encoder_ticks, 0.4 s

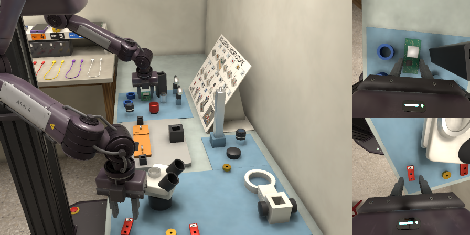R joints -33 2 31 99 -45 -64 121, 212 -373 56, 0 0 -100, 97 -26 0, 40. L joints -23 23 -7 88 -2 -66 -72, 291 377 20, 0 31 -95, 100 1 0, 44. Torso joints 887. Base. Camera 269 -968 655, 10 86 -49, 99 -12 -1
1678,2069,2403,3176,1536,1317,3422,40,1787,2310,1974,3050,2021,1298,1225,44,887,0,0,2048

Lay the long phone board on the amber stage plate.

1678,2069,2404,3176,1536,1317,3422,40,1788,2310,1974,3049,2020,1296,1225,38,887,0,0,2048
